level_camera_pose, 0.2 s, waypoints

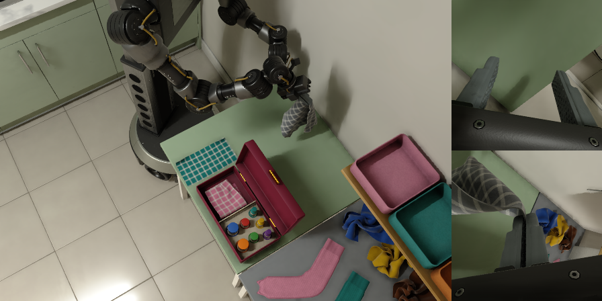R 349 1395 816, 67 73 -15, 72 -68 -11, 2. L 286 1661 1044, 13 98 -13, -87 17 46, 60. Base. Camera 1753, 3 91 40, 100 -3 0
R587849454567573485572432489002 L571915511513598487413517546060 B500500500

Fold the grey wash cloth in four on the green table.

R587849454567573486573432489000
